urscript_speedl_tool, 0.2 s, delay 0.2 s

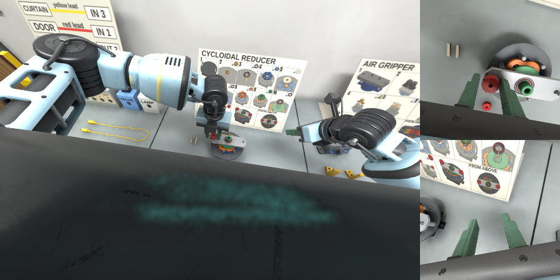R 305 434 318, -18 80 57, 95 0 31, 40. L 12 482 328, 0 100 0, 98 0 -22, 34. Base. Camera 1429, 0 84 54, 100 0 0

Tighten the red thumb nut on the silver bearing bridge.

speedl(in_tool([0.000, 0.000, 0.000, 0.00, 0.00, 0.00]), a=5) # right
rq_move(163) # right
speedl(in_tool([0.000, -0.002, 0.001, 0.00, 0.00, 0.00]), a=5) # left
rq_move(255) # left
set_base([0.000, 0.000, 0.00])
